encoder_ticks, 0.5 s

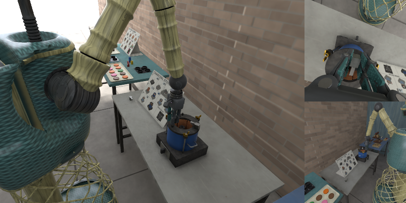R joints 146 2 -19 134 36 -16 147, 502 -363 261, 0 1 -100, 33 94 1, 22. Torso joints 705. Base. Camera -189 -813 892, 63 56 -54, 68 -74 3
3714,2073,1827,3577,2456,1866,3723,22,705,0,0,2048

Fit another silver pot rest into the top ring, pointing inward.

3703,2078,1830,3575,2458,1878,3720,10,705,0,0,2048
